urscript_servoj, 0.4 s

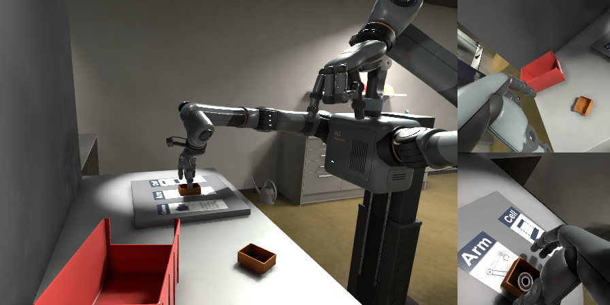R joints 94 20 -70 28 -125 110 -72, 693 -124 1124, 0 0 -100, 0 -100 0, 80, tips 17 -1 124, 28 95 125, 6 95 125, -17 95 121. L joints 62 92 -14 111 91 -102 37, 500 353 1396, -2 5 -100, -100 -4 1, 63, tips 17 8 123, 28 -99 125, 6 -44 75, -13 -40 67. Torso joints 731. Camera 887 806 1439, -34 -91 -22, -94 34 3
servoj([1.6456, 0.3427, -1.2280, 0.4818, -2.1815, 1.9224, -1.2516]) # right
rq_move(44) # right
set_thumb([0.017, -0.001, 0.124]) # right
set_index([0.028, 0.095, 0.125]) # right
set_middle([0.006, 0.095, 0.125]) # right
set_ring([-0.017, 0.095, 0.121]) # right
servoj([1.0837, 1.6080, -0.2440, 1.9341, 1.5818, -1.7717, 0.6512]) # left
rq_move(88) # left
set_thumb([0.017, 0.008, 0.123]) # left
set_index([0.028, -0.099, 0.125]) # left
set_middle([0.006, -0.044, 0.075]) # left
set_ring([-0.013, -0.040, 0.067]) # left
set_torso([0.731])

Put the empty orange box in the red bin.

servoj([1.7651, 0.3190, -1.2273, 0.3652, -2.1818, 1.9717, -1.3599]) # right
rq_move(42) # right
servoj([1.1667, 1.4316, -0.5654, 2.0308, 1.2464, -1.8497, 0.8305]) # left
rq_move(92) # left
set_thumb([0.017, 0.007, 0.124]) # left
set_index([0.028, -0.099, 0.126]) # left
set_ring([-0.013, -0.041, 0.067]) # left
